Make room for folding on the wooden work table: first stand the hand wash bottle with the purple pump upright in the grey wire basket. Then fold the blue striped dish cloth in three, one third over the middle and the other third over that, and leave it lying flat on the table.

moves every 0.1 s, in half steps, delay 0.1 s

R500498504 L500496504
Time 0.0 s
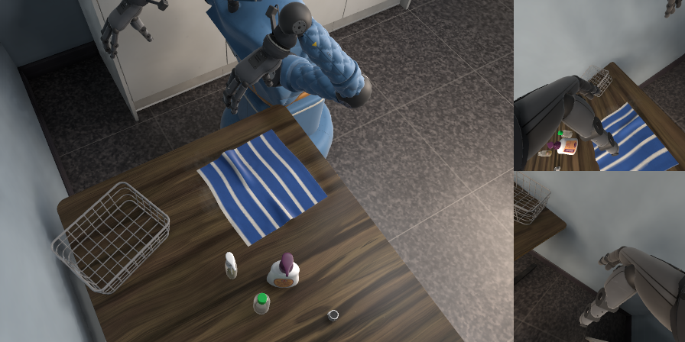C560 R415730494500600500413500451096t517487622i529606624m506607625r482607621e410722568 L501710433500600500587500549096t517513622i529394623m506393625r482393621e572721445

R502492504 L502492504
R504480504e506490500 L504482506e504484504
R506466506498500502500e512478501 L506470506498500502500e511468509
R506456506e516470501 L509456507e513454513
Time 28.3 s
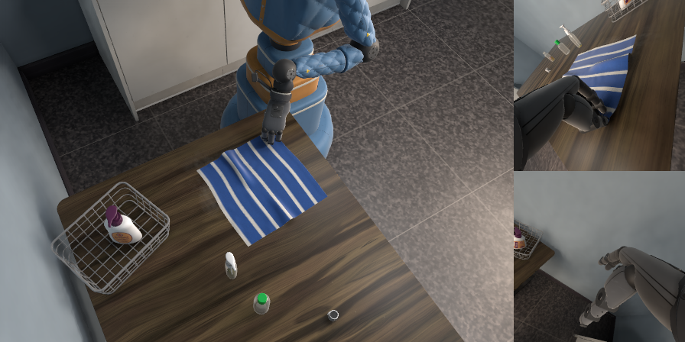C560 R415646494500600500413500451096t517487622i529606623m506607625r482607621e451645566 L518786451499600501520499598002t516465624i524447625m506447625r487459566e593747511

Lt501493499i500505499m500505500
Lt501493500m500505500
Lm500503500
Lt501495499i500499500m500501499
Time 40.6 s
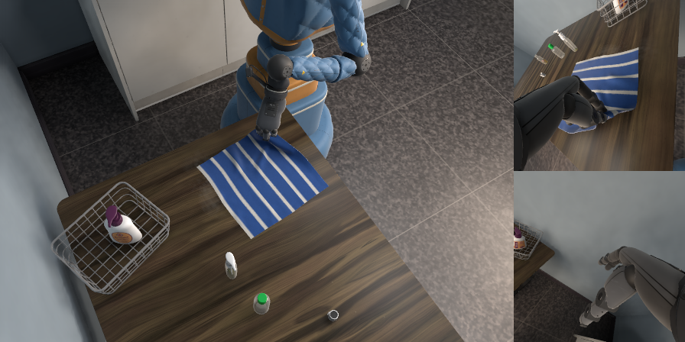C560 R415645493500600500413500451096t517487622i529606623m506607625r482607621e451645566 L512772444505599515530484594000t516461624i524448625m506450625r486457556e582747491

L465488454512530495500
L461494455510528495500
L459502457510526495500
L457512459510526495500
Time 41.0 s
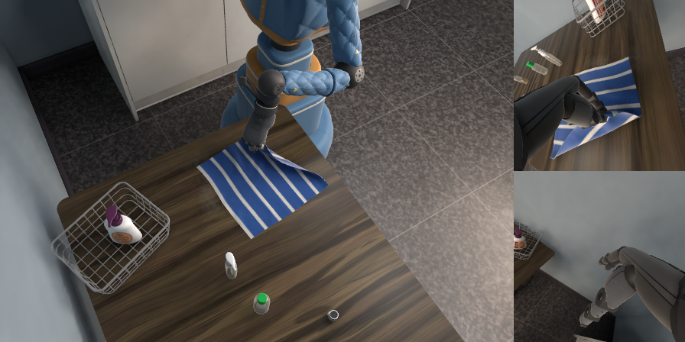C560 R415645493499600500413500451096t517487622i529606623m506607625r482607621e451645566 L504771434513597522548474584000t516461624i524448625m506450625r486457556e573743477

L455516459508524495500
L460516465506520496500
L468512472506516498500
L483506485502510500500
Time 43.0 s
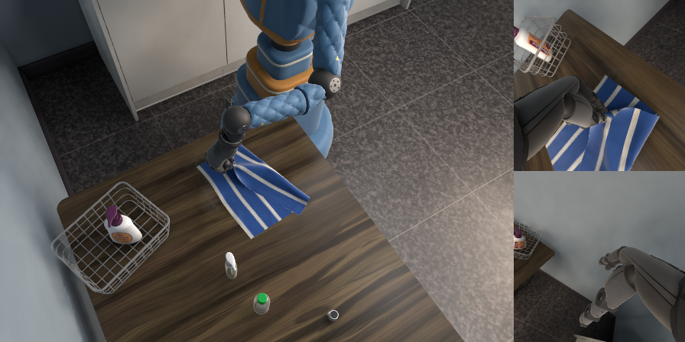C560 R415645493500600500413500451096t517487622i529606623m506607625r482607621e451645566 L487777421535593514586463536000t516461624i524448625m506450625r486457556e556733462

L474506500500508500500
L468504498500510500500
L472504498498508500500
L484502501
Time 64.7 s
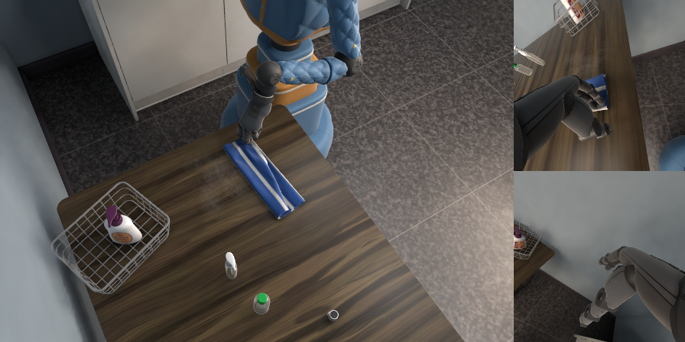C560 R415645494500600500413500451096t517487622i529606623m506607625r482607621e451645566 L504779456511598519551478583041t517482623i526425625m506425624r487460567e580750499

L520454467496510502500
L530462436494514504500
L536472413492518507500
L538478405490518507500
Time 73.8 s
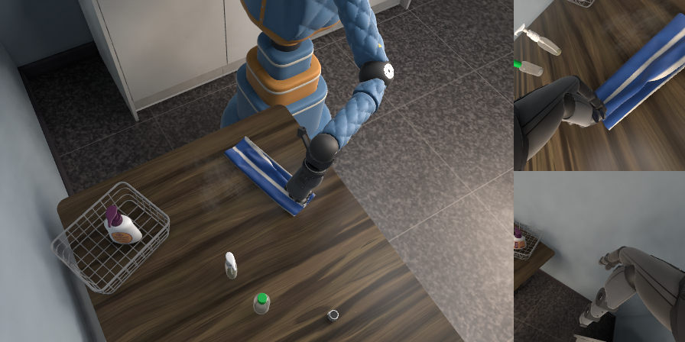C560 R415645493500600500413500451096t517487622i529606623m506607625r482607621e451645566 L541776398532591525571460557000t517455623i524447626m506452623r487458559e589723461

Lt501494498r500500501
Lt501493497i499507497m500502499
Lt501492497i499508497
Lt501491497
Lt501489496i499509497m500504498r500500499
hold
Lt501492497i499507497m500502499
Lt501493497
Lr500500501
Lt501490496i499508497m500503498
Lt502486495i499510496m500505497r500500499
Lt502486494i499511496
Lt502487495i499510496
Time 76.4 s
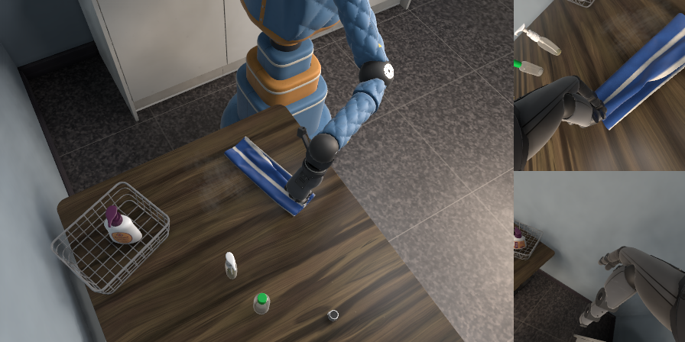C560 R415645493500600500413500451096t517487622i529606623m506607625r482607621e451645566 L541776398532591525571460557000t517456623i524447625m506452623r487458559e589723461

L502496496506480500500t500506500i500495500m500490501r500501503
L505494490508466497500t500519501i501486500m500484501r500501506
L507492485510456497500t500523501i502483499m500481501r500501506
L507492485510450497500i501485500m500484501
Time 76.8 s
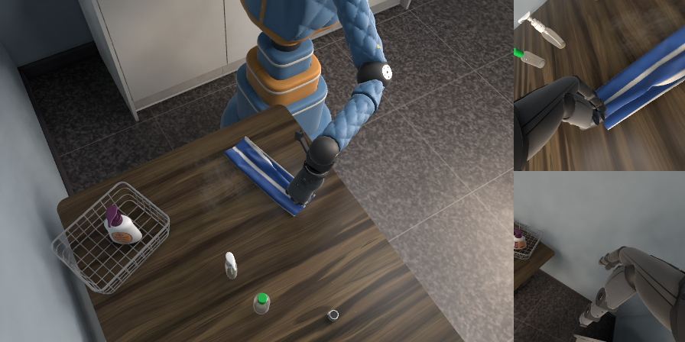C560 R415645493500600500413500451096t517487622i529606623m506607625r482607621e451645566 L541776397528590533562457565002t517461623i524442625m506443624r487459562e587723460

L507492485510448495500
L509494485510448495500i500497500
L509492485510450495500
L507494487512450495500
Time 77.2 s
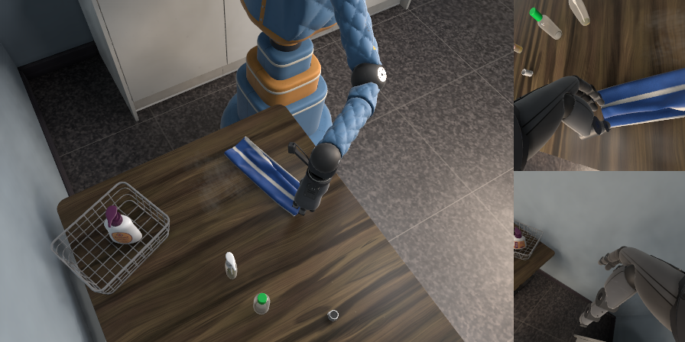C560 R415645493500600500413500451096t517487622i529606623m506607625r482607621e451645566 L542775394514586549532449580034t517478623i526428625m506428625r487459566e583722457

L507494487510450495500
L507496487510450497500
L507496489510448497500
L504500494512448497500
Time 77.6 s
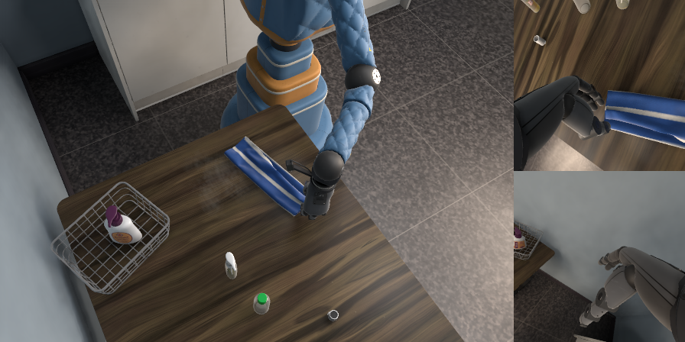C560 R415645493500600500413500451096t517487622i529606623m506607625r482607621e451645566 L543774391496581558499442581035t517479623i526428625m506428625r487459566e578721454

L502506496512450501500
L500514496510450503500
L496520500510450505500
L494520502510456505500
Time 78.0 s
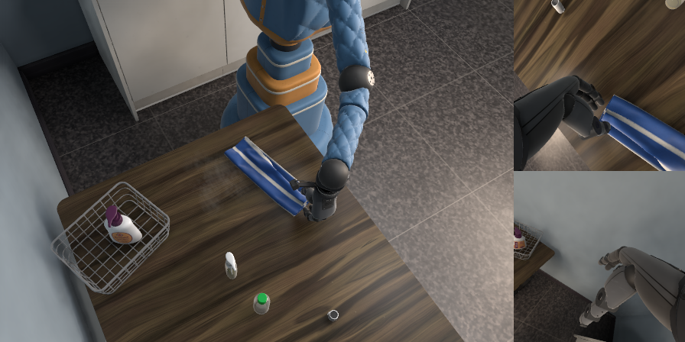C560 R415645493500600500413500451096t517487622i529606623m506607625r482607621e451645566 L543776389472576559469435569035t517479623i526428625m506428625r487459566e574721453

L496516502508464503500
L496510504504474504500
hold
hold
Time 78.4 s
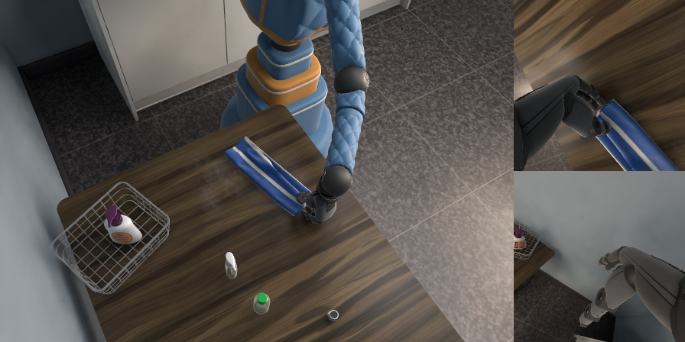C560 R415645493500600500413500451096t517487622i529606623m506607625r482607621e451645566 L541780389453570553454429553035t517479623i526428625m506428625r487459566e571723454

L500494502
hold
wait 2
L502494504
hold
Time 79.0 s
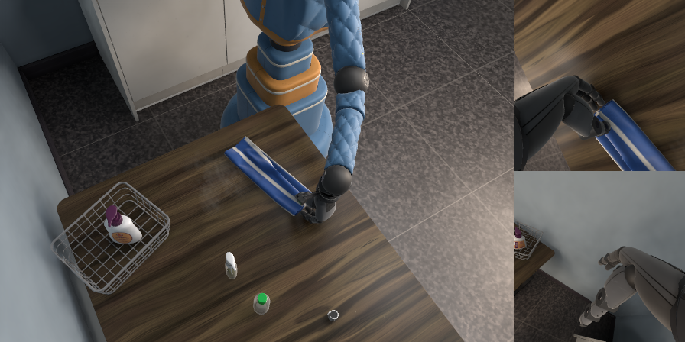C560 R415645493500600500413500451096t517487622i529606623m506607625r482607621e451645566 L541780389453571553454429553035t517479623i526428625m506428625r487459566e571723453

hold
hold
L513496515
L524498526
L528500532
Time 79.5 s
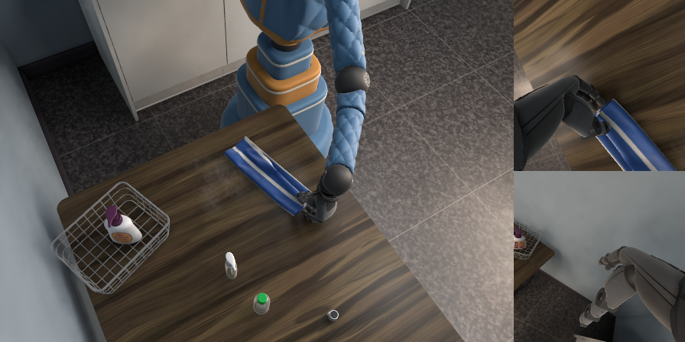C560 R415645493500600500413500451096t517487622i529606623m506607625r482607621e451645566 L543780390453571553454429553035t517479623i526428625m506428625r487459566e575725456

L526498530
L515496519
L505496508
hold
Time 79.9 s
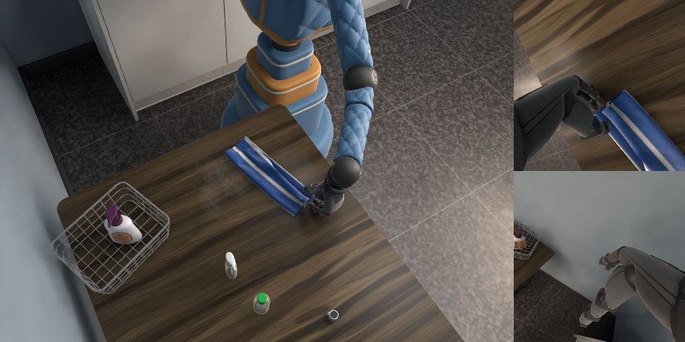C560 R415645494500600500413500451096t517487622i529606623m506607625r482607621e451645566 L547780395453571553454429554035t517479623i526428625m506428625r487459566e579727459

hold
Lm500505500
Lm500507498
Lm500508497
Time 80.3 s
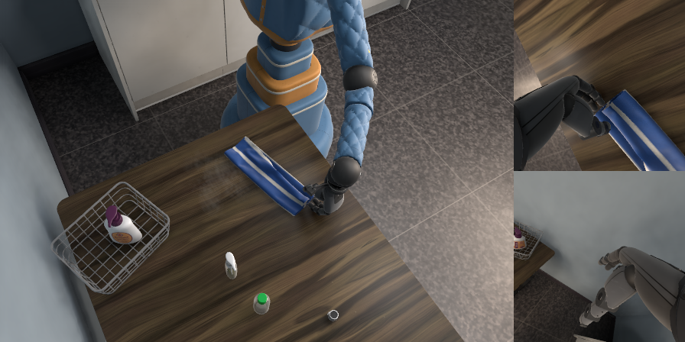C560 R415645493500600500413500451096t517487622i529606623m506607625r482607621e451645566 L547780395453571553454429553034t517479623i526428625m506430625r487459566e579727459

Lm500508497
Lm500508497
Lm500508496
Lm500507496
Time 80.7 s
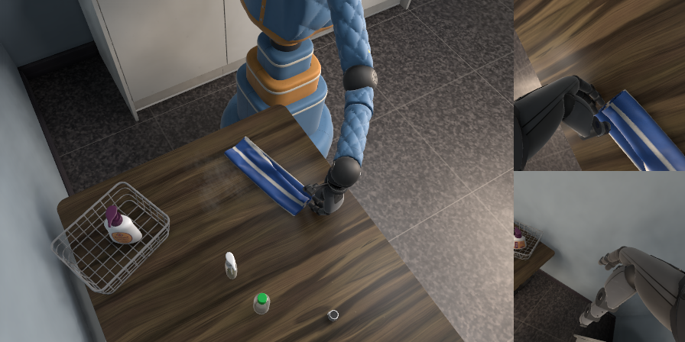C560 R415645493500600500413500451096t517487622i529606623m506607625r482607621e451645566 L547780395453571553454429553028t517479623i526428625m506442620r487459566e579727459

Lm500507496
Lm500507496
Lm500507496
Lm500507495
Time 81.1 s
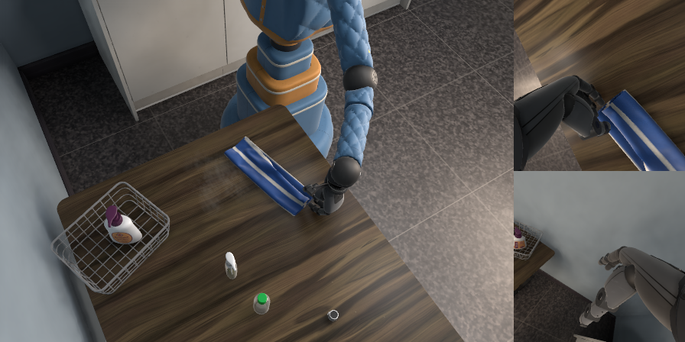C560 R415645493500600500413500451096t517487622i529606623m506607625r482607621e451645566 L547780395453571553454429553024t517479623i526428625m506449616r487459566e579727459

Lm500506495
Lm500506495
L497498510m500506495
L493500516m500506495
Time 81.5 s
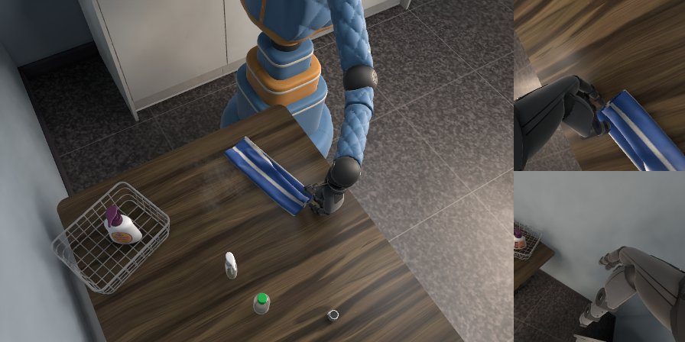C560 R415645493500600500413500451096t517487622i529606623m506607625r482607621e451645566 L546780395453571553454429553020t517479623i526428625m506458609r487459566e579727460

L491500517m500505494
L491498513m500505494
L491496513m500505494
L491496513m500505494
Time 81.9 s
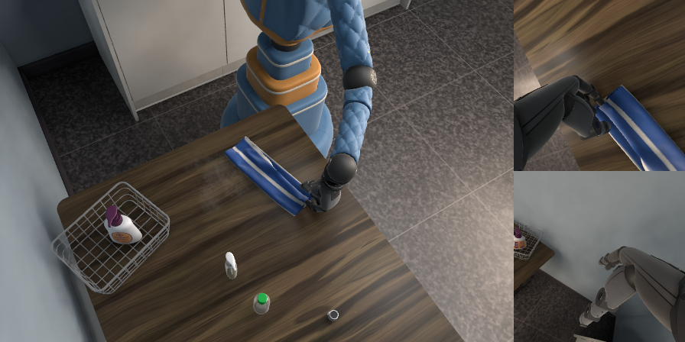C560 R415645493500600500413500451096t517487622i529606623m506607625r482607621e451645566 L545781398453571553454429553017t517479623i526428625m506464602r487459566e579729461

L493496513m500504494
L493496511m500504494
Lm500504494
L498496504m500503494
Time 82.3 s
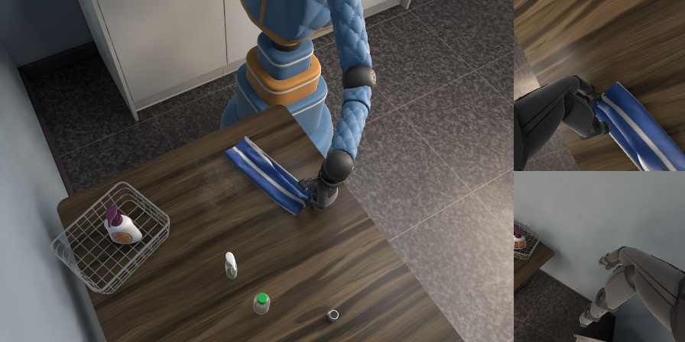C560 R415645494500600500413500451096t517487622i529606623m506607625r482607621e451645566 L543781399453571553454429553014t517479623i526428625m506469595r487459566e579730463

hold
Lm500501497
L500496504m500500497
L497494508
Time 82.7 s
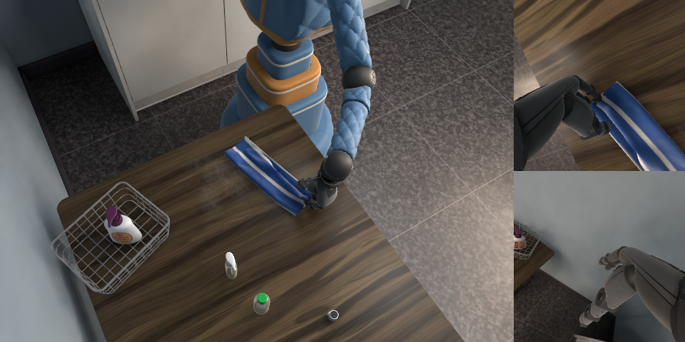C560 R415645493500600500413500451096t517487622i529606623m506607625r482607621e451645566 L543781400453571553454429553013t517479623i526428625m506472589r487459566e579730463

L493492513m500499498
L491492515m500499498
L491492515m500499497
L491492515
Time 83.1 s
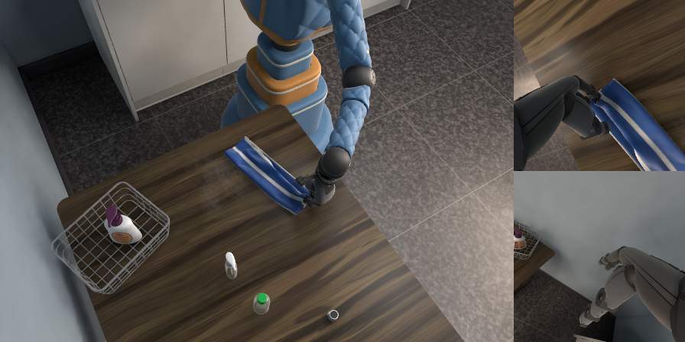C560 R415645493500600500413500451096t517487622i529606623m506607625r482607621e451645566 L541780402453571553454429554014t517479623i526428625m506471586r487459566e580732464

L491492515m500500497
L495494510m500500497
Lm500499497
Lm500499498
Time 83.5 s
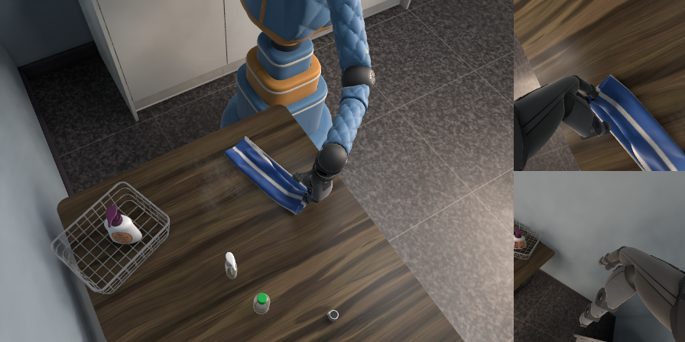C560 R415645493500600500413500451096t517487622i529606623m506607625r482607621e451645566 L539779404453571553454429553014t517479623i526428625m506470582r487459566e580733465

Lm500499498
Lm500499498
L503488508m500499498
L507480512m500499498
L511482515m500499498
L513488515m500499498
